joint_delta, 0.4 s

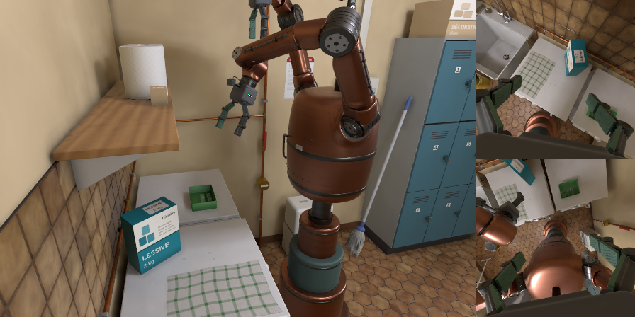R joints 169 47 -137 64 -18 115 -149, 341 -94 874, 0 0 -100, 0 -100 0, 138. L joints 144 53 -120 105 -71 69 -100, 520 118 552, 46 20 -86, 27 -96 -7, 138. Torso joints 589. Camera 734 1153 890, -22 -89 -39, -97 24 0

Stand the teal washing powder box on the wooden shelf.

R500500500500500500500500 L426337446447346406710500
